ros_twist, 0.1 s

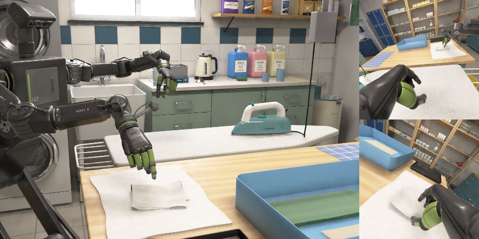R 736 -210 63, 27 8 -96, 72 -68 14, 28, tips 15 17 125, 15 76 125, 7 43 74, -10 40 66, -21 39 59. L 469 323 184, -5 -46 -89, -91 38 -14, 17, tips 15 -24 124, 15 -69 125, 6 -43 74, -10 -40 66, -21 -39 60. Camera 1248 -1046 462, -44 87 -24, 89 45 1

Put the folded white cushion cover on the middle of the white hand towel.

right_twist: {linear: {x: 0.003, y: 0.011, z: -0.016}, angular: {x: 0.05, y: 0.08, z: -0.19}}
right_gripper: {position: 0.028}
right_thumb: {thumb_x: 0.000, thumb_y: 0.000, thumb_z: 0.000}
right_index: {index_x: 0.000, index_y: 0.000, index_z: 0.000}
right_middle: {middle_x: 0.000, middle_y: 0.000, middle_z: 0.000}
right_ring: {ring_x: 0.000, ring_y: 0.000, ring_z: 0.000}
right_little: {little_x: 0.000, little_y: 0.000, little_z: 0.000}
left_twist: {linear: {x: 0.001, y: 0.003, z: -0.001}, angular: {x: 0.00, y: 0.00, z: 0.00}}
left_gripper: {position: 0.017}
left_thumb: {thumb_x: 0.000, thumb_y: 0.000, thumb_z: 0.000}
left_index: {index_x: 0.000, index_y: 0.000, index_z: 0.000}
left_middle: {middle_x: 0.000, middle_y: 0.000, middle_z: 0.000}
left_ring: {ring_x: 0.000, ring_y: 0.000, ring_z: 0.000}
left_little: {little_x: 0.000, little_y: 0.000, little_z: 0.000}
